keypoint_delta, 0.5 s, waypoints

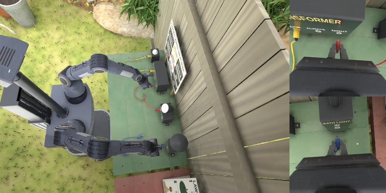R 161 1263 140, 50 86 7, 14 0 -99, 14. L 100 1258 624, 49 87 7, 14 0 -99, 13. Base. Camera 1315, 4 92 39, 100 -5 0

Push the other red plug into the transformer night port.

R500500500502501485498501513 L510501501498500514502500488
